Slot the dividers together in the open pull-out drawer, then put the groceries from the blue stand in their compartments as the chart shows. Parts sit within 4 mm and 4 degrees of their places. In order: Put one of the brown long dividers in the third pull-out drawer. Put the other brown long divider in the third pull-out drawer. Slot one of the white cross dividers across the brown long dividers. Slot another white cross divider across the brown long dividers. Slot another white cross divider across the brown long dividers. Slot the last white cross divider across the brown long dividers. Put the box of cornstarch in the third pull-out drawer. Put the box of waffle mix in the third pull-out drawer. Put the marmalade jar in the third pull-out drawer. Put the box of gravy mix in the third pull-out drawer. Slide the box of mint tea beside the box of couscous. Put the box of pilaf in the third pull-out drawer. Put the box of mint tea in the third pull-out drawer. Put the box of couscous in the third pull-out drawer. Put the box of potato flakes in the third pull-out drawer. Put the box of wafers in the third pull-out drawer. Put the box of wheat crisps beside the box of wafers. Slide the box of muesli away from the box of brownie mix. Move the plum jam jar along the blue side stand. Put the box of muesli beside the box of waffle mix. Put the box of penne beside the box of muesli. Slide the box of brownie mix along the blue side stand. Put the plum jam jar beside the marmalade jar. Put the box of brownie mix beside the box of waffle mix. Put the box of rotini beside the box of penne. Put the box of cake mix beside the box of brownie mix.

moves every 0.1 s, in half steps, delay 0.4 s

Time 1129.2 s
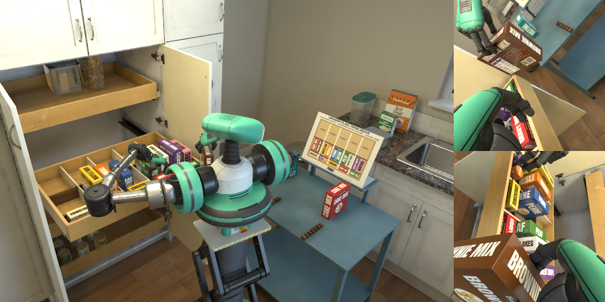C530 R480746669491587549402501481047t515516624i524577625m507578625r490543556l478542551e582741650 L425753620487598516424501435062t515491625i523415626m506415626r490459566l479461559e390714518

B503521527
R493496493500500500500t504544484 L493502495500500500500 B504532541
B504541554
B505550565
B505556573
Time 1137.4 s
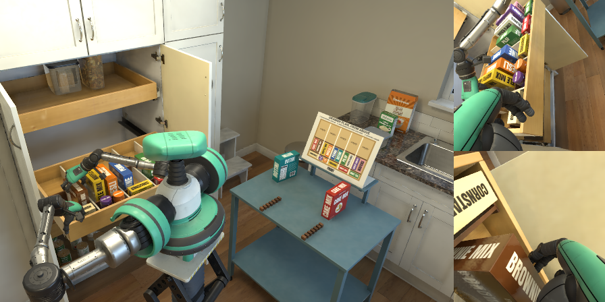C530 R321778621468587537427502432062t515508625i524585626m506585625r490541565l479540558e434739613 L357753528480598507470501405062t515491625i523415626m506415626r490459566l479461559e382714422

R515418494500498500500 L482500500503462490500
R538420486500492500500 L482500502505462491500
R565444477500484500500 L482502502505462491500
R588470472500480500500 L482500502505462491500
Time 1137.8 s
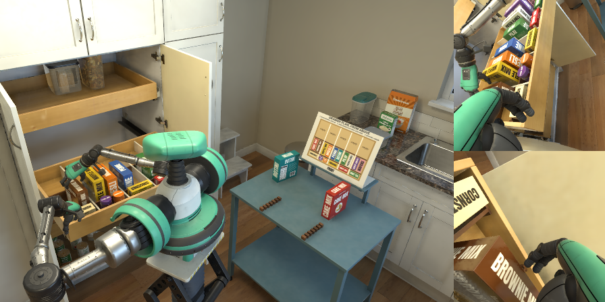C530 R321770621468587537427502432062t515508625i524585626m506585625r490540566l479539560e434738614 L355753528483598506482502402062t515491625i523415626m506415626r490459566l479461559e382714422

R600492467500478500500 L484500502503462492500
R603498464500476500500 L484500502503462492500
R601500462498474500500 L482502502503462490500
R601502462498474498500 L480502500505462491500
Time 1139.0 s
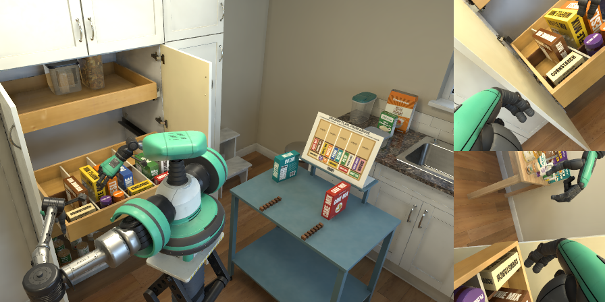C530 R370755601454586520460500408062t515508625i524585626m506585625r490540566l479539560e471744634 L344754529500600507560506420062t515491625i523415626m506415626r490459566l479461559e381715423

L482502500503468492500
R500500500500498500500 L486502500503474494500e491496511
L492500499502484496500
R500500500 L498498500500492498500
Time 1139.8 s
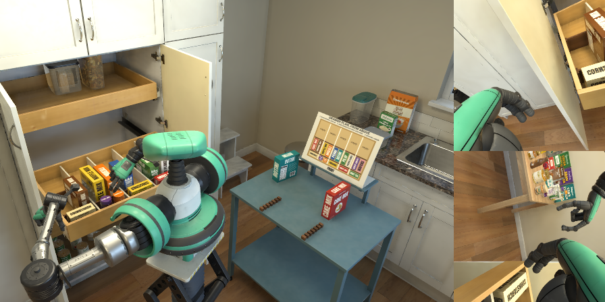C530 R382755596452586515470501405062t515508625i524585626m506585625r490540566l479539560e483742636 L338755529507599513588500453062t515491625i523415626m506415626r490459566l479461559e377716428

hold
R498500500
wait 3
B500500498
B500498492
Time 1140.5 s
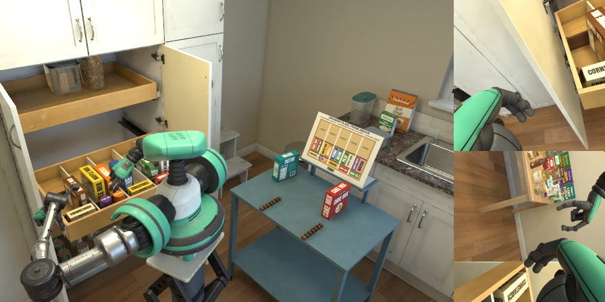C530 R382755596452586515470500405062t515508625i524585626m506585625r490540566l479539560e483742636 L338755529507599512589500454062t515491625i523415626m506415626r490459566l479461559e377716428

B500495482
B500491472
B499488463
B499486455
B499484446
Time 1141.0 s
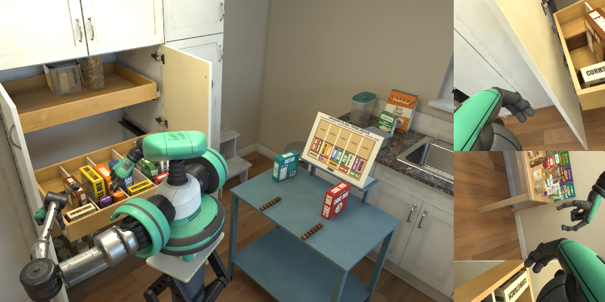C530 R383755598453587516469501405062t515508625i524585626m506585625r490540566l479539560e484742636 L338755531507599512588500453062t515491625i523415626m506415626r490459566l479461559e376716429

B499481438
B498479431
B498478426
B498476421
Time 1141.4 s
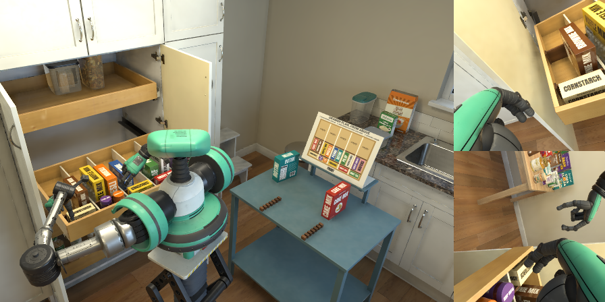C530 R395755611455587521458500409062t515508625i524585626m506585625r490540566l479539560e498742638 L343755550508599511582500443062t515491625i523415626m506415626r490459566l479461559e370716442

B498474418
B497474415
B497474414
B497474413
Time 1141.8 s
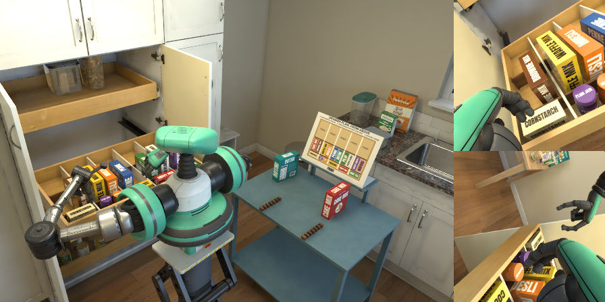C530 R419755630460587530441500419062t515508625i524585626m506585625r490540566l479539560e524742636 L356755580510599509569500428062t515491625i523415626m506415626r490459566l479461559e362716468

B498474414
B498475416
B498475420
B498477425
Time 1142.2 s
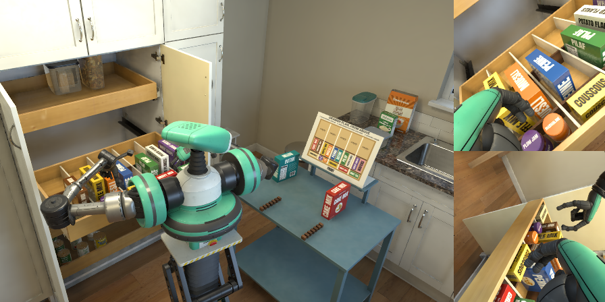C530 R453755646468587539423500436062t515508625i524585626m506585625r490540566l479539560e556742627 L380755613512599507550500413062t515491625i523415626m506415626r490459566l479461559e358716502

B498479430
B498481436
B499482443
B499485452
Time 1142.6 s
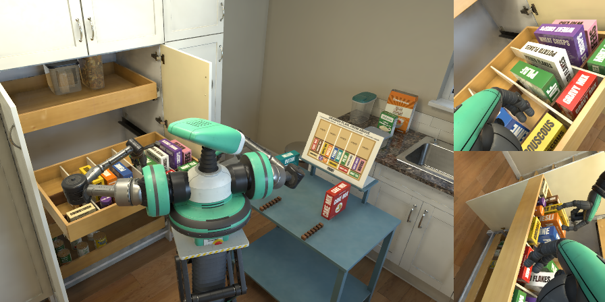C530 R493755654479587546409500458062t515508625i524585626m506585625r490540566l479539560e591742606 L414755640513599503526500403062t515491625i523415626m506415626r490459566l479461559e365716543

B499488460
B499491469
B500493479
B500496489
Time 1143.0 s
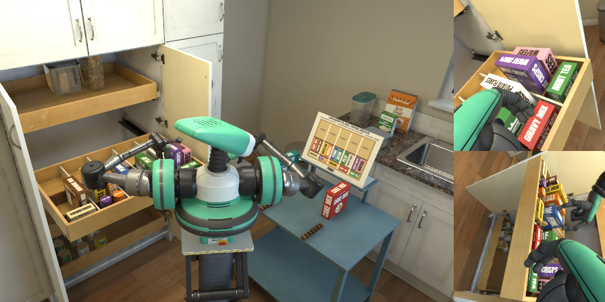C530 R517755653486586548404500472062t515508625i524585626m506585625r490540566l479539560e604742593 L436755652514599501511500401062t515491625i523415626m506415626r490459566l479461559e372716561

B501499494
B503499491
B505497482
B508495472
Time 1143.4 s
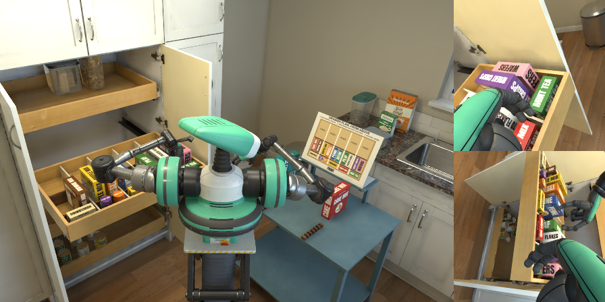C530 R529755651490586549402500480062t515508625i524585626m506585625r490540566l479539560e612742583 L449755656514599500503500400062t515491625i523415626m506415626r490459566l479461559e379716573

B510494462
B512492453
B514491444
B517490437
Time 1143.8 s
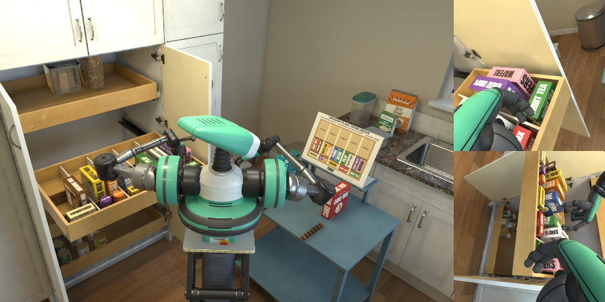C530 R533755651492586550401501484062t515508625i524585626m506585625r490540566l479539560e614742580 L453755660514599500499500400062t515491625i523415626m506415626r490459566l479461559e381716578

B518488430
B519487424
R504500500 B520486420
B522486417
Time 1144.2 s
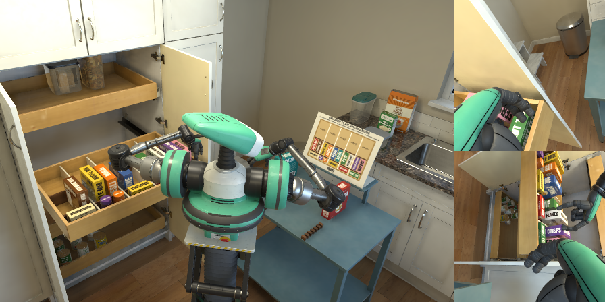C530 R552755651499586550400500498062t515508625i524585626m506585625r490540566l479539560e621742570 L474755671514599498485500401062t515491625i523415626m506415626r490459566l479461559e389716598

B522485414
B522485413
B522484414
B522485415
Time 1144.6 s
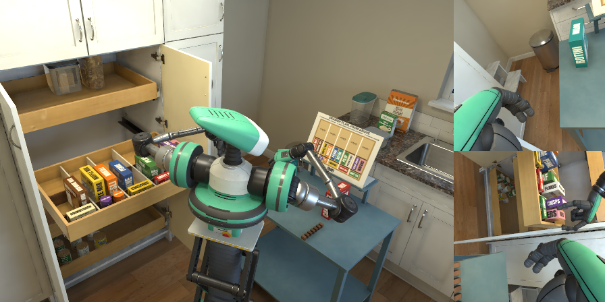C530 R583755645512587549402500522062t515508625i524585626m506585625r490540566l479539560e631742547 L513755683513599494461500408062t515491625i523415626m506415626r490459566l479461559e415716636

B521486417
B520487422
B519487427
B517488433
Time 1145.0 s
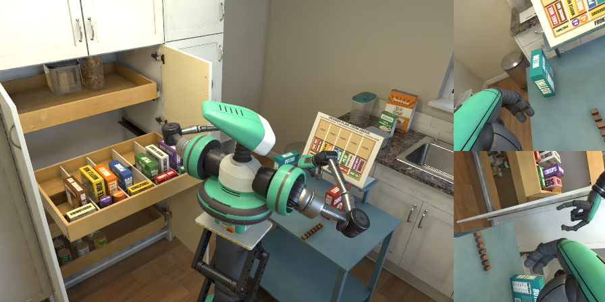C530 R609755633522587545410500543062t515508625i524585626m506585625r490540566l479539560e635742530 L548755685511599492442500418062t515491625i523415626m506415626r490459566l479461559e438716657

B515490439
B514491447
B512493456
B509494465
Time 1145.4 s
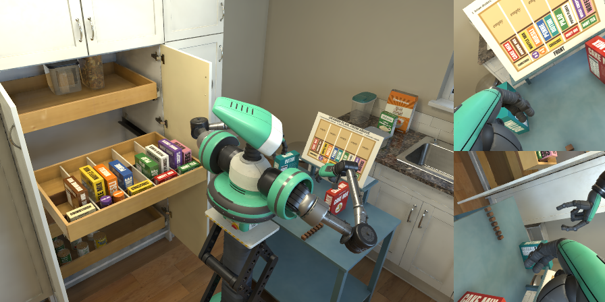C530 R632755615531587539421500561062t515508625i524585626m506585625r490540566l479539560e634742509 L583755680509599489426500433062t515491625i523415626m506415626r490459566l479461559e471716677

B506496474
B504498485
hold
hold
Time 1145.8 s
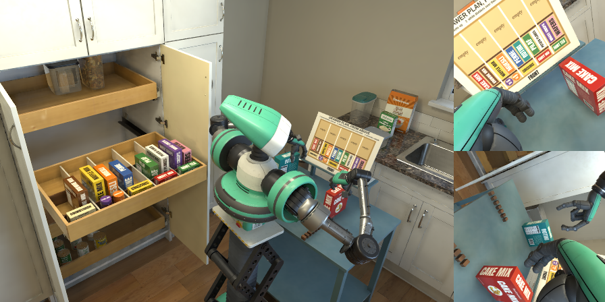C530 R644755601536587535431500572062t515508625i524585626m506585625r490540566l479539560e631742494 L606755671507599488417500444062t515491625i523415626m506415626r490459566l479461559e496716685

hold
hold
hold
R507508525t500498500i500502500m500502500 L500504516500490500500t500502500i500499500m500498500
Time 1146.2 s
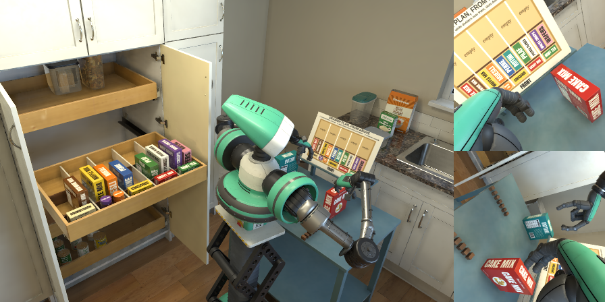C530 R647755597538587533433500575062t515508625i524585626m506585625r490540566l479539560e629742490 L611755669507599488415500447062t515491625i523415626m506415626r490459566l479461559e504716687

R514518552 L496510536500480500500i500498500m500497500
R519528579 L494516554500470500500
R521532593500500500500 L493518564500466500500
R523534599 L492518566500464500500
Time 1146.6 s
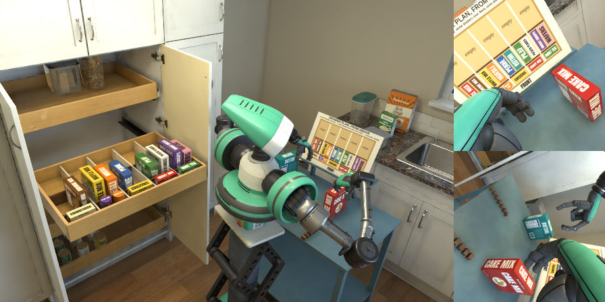C530 R647755597538586533433500575062t515508625i524585626m506585625r490540566l479539560e629742490 L611755669507599488415500447062t515492625i523415626m506415626r490459566l479461559e504716687

R525534600502500500500 L492518566500462500500
R525534600502500500500 L493518564502462500500
R523536599502500500500 L493518564502462500500
R523536599 L495516564502462500500
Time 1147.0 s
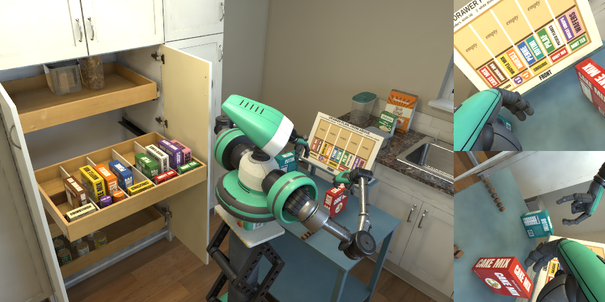C530 R651761614537587533433500574065t515507625i524587626m506587625r490540566l479539560e632746504 L610758680510599490428500430066t515493625i523413626m506413626r490459566l479461559e503717687

R525534600502500500500 L495518564500462500500
R525534600 L492518566500462500500
R523536599 L492518566500464500500
R521540595502500500500 L493516564502464500500
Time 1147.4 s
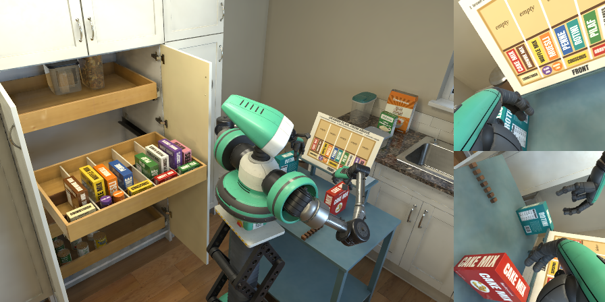C530 R656769634536587533433500574065t515507625i524587626m506587625r490540566l479539560e633748524 L609762694512599493450500414066t515493625i523413626m506412626r490459566l479461559e504718687

R518542585 L493518564502462500500e528504501
R513546558 L493518564502462500500e528502501
R507546527 L495516564502462500500
R503530506 L495516564502462500500
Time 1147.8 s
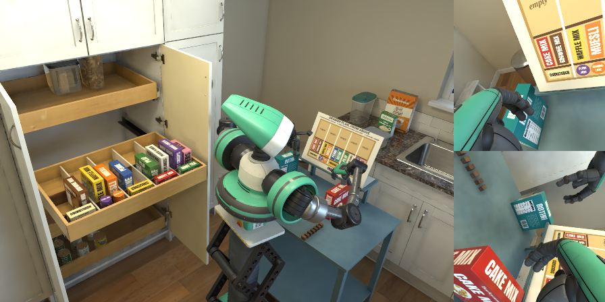C530 R661776654536587533433499574065t515507625i524587626m506587625r490540566l479539560e631745544 L608766707513599496474499403066t515493625i523413626m506412626r490459566l479461559e507720687

L495516562500462500500
L493518564500464500500
L493518564502464500500
L492518566502462500500
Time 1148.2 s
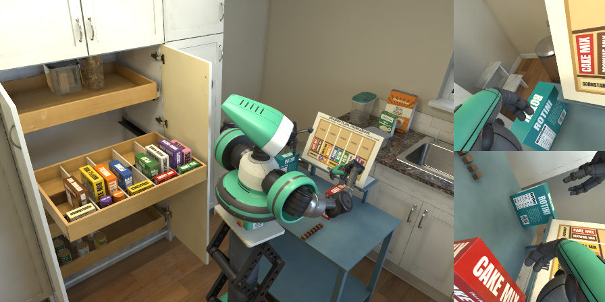C530 R663786664536587533433499574065t515507625i524587626m506587625r490540566l479539560e626740559 L607770721514599500501500400066t515493625i523413626m506412626r490459566l479461559e513721687

L495518564502462500500
R500500500 L495520564502464500500
L495526558502466500500
R500500500 L497536540502476500500
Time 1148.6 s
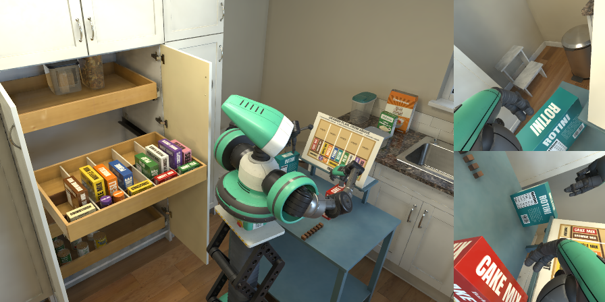C530 R663786664536587534433499574065t515507625i524587626m506587625r490540566l479539560e626741559 L606773734513599503527500404066t515493625i523413626m506412626r490459566l479461559e521723687

L498540520502488500500
L499528506
hold
hold
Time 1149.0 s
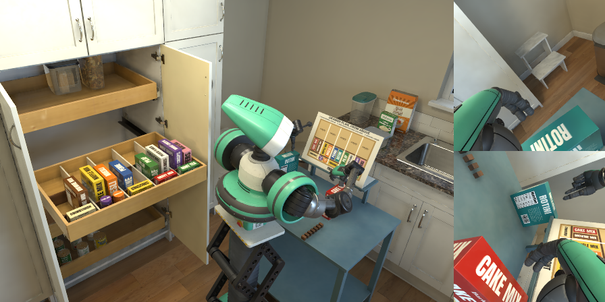C530 R663786664536587534433499574065t515507625i524587626m506587625r490540566l479539560e626741559 L605779747512599507550500413066t515493625i523413626m506412626r490459566l479461559e533725684

hold
L500500500
hold
R500500498
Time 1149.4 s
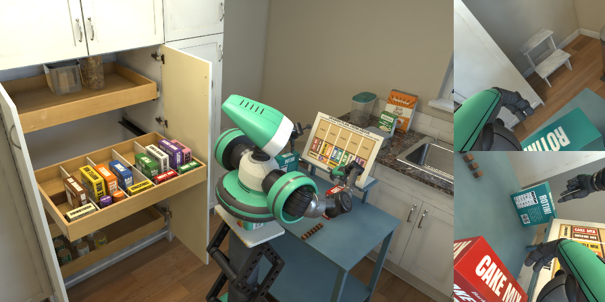C530 R663786664536587534433499574065t515507625i524587626m506587625r490540566l479539560e625741559 L605783748511599507553500415066t515493625i523413626m506412626r490459566l479461559e537727682

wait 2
R500498500
hold
R500502500 L500502498
R500518498 L502516496500496498500
R500534496500500498500 L504532496498492498500
R500542496 L504542496
R500540498 L504540498e517508492
